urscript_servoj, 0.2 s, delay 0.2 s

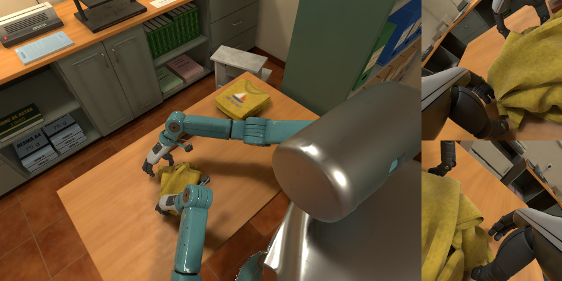R joints 62 6 -39 50 57 -65 -41, 630 -57 29, 1 0 -100, 49 87 0, 64, tips 15 7 124, 21 86 126, 4 86 125. L joints 43 12 -59 105 0 -105 74, 478 57 28, -1 0 -100, -95 -32 1, 44, tips 15 -18 124, 21 -76 125, 4 -77 125. Torso joints 284. Base. Camera 154 256 880, 36 -49 -80, -85 -53 -5
servoj([1.0899, 0.1080, -0.6757, 0.8759, 0.9962, -1.1372, -0.7131]) # right
rq_move(85) # right
set_thumb([0.015, 0.007, 0.124]) # right
set_index([0.021, 0.086, 0.126]) # right
set_middle([0.004, 0.086, 0.125]) # right
servoj([0.7589, 0.2059, -1.0315, 1.8317, 0.0047, -1.8250, 1.2994]) # left
rq_move(139) # left
set_thumb([0.015, -0.018, 0.124]) # left
set_index([0.021, -0.076, 0.125]) # left
set_middle([0.004, -0.077, 0.125]) # left
set_torso([0.284])
set_base([0.000, 0.000, 0.0000])

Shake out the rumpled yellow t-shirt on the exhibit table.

servoj([1.0776, 0.1113, -0.6755, 0.8787, 0.9952, -1.1271, -0.7193]) # right
rq_move(84) # right
set_index([0.021, 0.085, 0.126]) # right
servoj([0.7548, 0.2062, -1.0348, 1.8160, 0.0023, -1.8056, 1.3040]) # left
set_index([0.021, -0.077, 0.125]) # left
set_middle([0.004, -0.076, 0.126]) # left
